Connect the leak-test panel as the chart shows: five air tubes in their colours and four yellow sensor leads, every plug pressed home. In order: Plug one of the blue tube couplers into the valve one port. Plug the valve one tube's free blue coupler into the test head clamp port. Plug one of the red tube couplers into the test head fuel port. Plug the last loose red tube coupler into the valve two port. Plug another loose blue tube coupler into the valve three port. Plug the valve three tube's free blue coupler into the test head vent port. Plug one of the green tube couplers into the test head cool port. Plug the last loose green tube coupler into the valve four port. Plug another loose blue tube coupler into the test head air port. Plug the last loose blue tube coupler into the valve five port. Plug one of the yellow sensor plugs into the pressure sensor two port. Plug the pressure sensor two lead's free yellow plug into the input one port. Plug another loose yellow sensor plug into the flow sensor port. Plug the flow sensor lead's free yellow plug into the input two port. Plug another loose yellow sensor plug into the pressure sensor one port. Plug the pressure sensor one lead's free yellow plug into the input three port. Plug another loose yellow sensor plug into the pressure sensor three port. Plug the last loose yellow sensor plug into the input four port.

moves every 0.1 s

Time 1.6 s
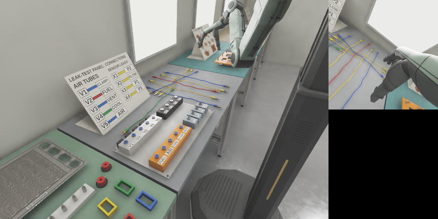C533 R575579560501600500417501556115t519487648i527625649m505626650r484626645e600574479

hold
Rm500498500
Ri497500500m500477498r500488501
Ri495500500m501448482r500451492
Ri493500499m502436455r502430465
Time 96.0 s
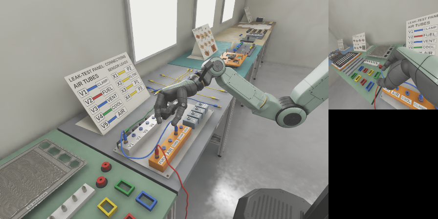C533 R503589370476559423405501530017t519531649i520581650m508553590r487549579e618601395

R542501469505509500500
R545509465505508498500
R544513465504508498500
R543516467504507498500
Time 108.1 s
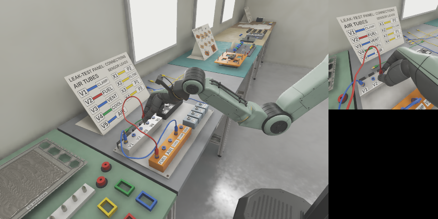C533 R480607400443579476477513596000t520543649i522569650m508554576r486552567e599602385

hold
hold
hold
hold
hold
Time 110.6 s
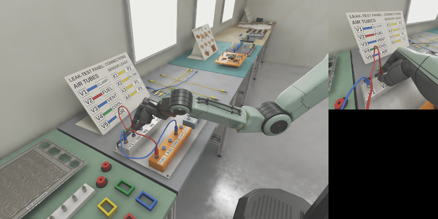C533 R468618397442580487477499597000t521543649i522569650m508554576r486552567e594598381

R500504500
R500504500
R500505500
R500505500t504527489i505473488
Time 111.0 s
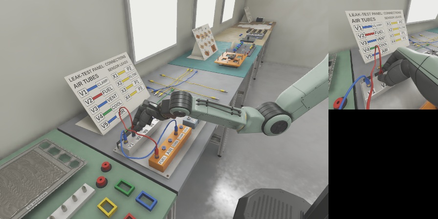C533 R468620397442580487477499597000t521543649i522569650m508554576r486552567e595598381

R500505500
R500506500
R500508500
R500507500
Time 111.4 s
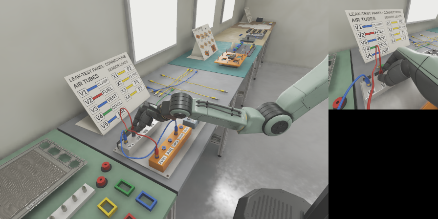C533 R468621397441580487477498597000t521544649i522569650m508554576r486552567e595599381

R500500500500500500500
hold
hold
hold
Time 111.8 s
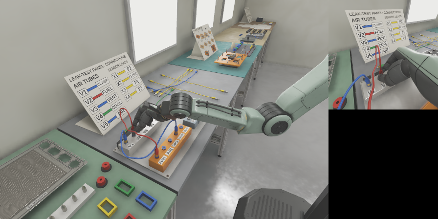C533 R467621397441580487477498597000t521544649i522569650m508554576r486552567e595599381

hold
hold
R501504500
R501507500
R500510500
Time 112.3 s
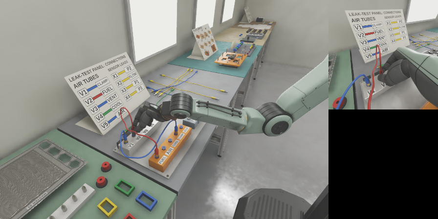C533 R468621397441580487477498597000t521544649i522569650m508554576r486552567e595599381

R500512500
R500511500
hold
hold
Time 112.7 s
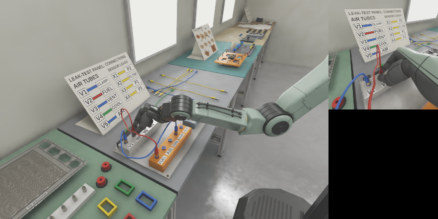C533 R468622397441579487477498597000t521544649i522569650m508554576r486552567e596599381

Rt502526490
hold
R500508500
R500509500
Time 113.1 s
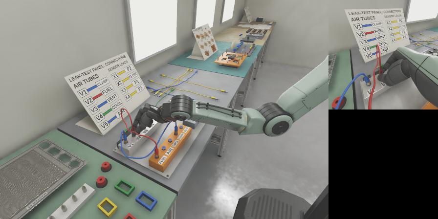C533 R468622397440579487477498597000t521543649i522569650m508554576r486552567e596599381

R500510500
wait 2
R500507500
R500504500
R500502500
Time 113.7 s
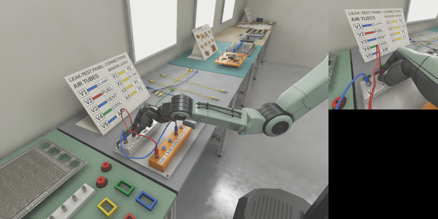C533 R467622397441580487477498597000t521543649i522569650m508554576r486552567e596599381

R501499500
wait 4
Rt501514496i502486495
Rt501500500i500499500
Rt500499500i500501500
hold
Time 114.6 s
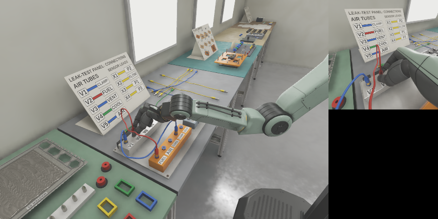C533 R468622397441580487477498597003t521541649i521571651m508554576r486552567e595599381

R500500500t500500499i500500499
Rt500499500i500501500
Rt500495500i499504500m500500501r500500501
Rt499492500i499508500m500501504r500498506
Rt499494500i499506500m500498508r500497508
Rt499498500m500499505r500497508
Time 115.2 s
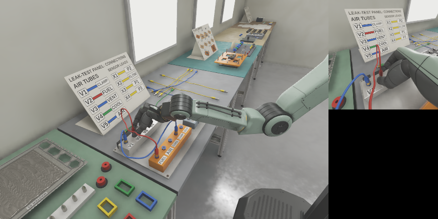C533 R468622397441580487477498597011t520535649i521576650m508554579r487550571e595599381

Rm500499507r500499506
Rm500500506r500500504
Rm500500506r500500503
hold
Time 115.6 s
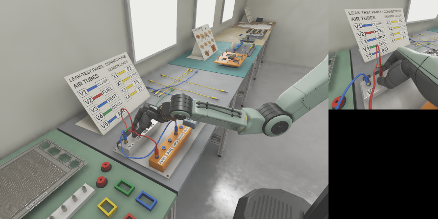C533 R468622397441580487477498597012t519535649i520578650m508553588r487548579e595599381

hold
hold
R503495501
R508488502
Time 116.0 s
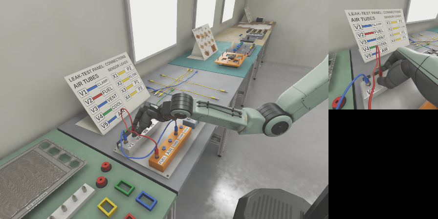C533 R469620397441580487477498597012t519535649i520578650m508553589r487548580e596599381

R514479503
R518472504500498500500
R520465506499494500500t500497500i500502500
R522459507499490500500t500496500i500503500
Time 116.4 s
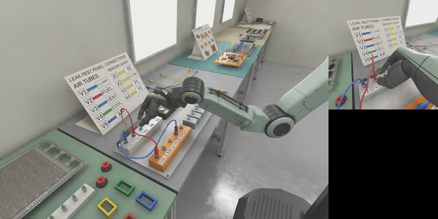C533 R477607399442580483471499596014t519533649i520579650m508553589r487548580e599602383

R524455508499487501500
R525454509499485501500
R525454508499484500500
R524454508498484500500
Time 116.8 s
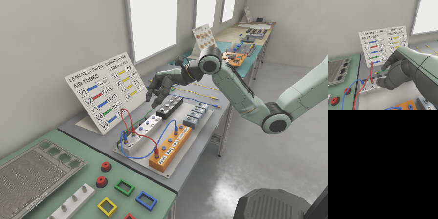C533 R488586401446578470450500587017t519531649i521581650m508553589r487548580e601603389

R525455509498484501500
R527457511499484501500
R531463516499485501500
R537474523499486502500
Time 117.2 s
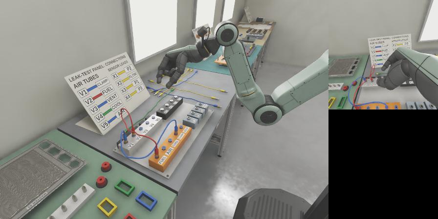C533 R502569406452577457432499574017t519531649i521581650m508553589r487548580e598600399

R541485529500488503500
R542496532500491503500
R542503533500492503500
R542505534501493503500
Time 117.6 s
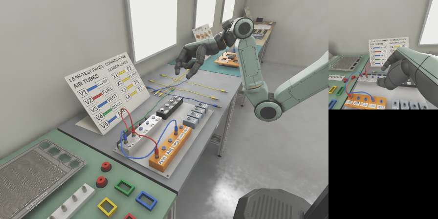C533 R521568420454575452423494564017t519531649i521581650m508553589r487548580e608605410

R542506534501494503500
R541507534500494503500
R541507535500493503500
R542506534500493503500
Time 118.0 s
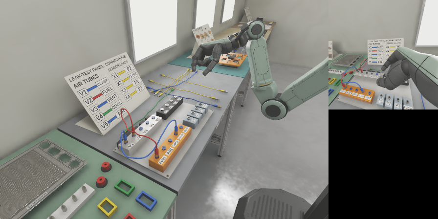C533 R537570432455573449419490558017t519531649i521581650m508553589r487548580e622609419

R542506534499494503500
R541507535499494503500
R531506527500495503500
R515502513
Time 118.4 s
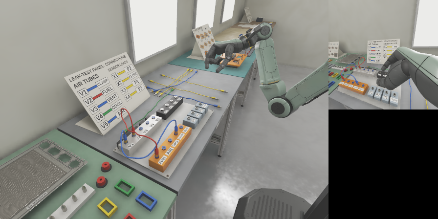C533 R555573446455570445415485551017t519531649i521581650m508553589r487548580e635611425

hold
hold
hold
hold
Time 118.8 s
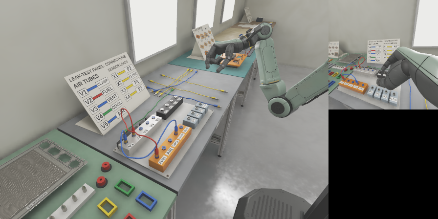C533 R555573446455571445415485550017t519531649i521581650m508553589r487548580e635611425

R516504517500498501500
R531507532501496501500
R532509542504496500500
R525511546507497499500
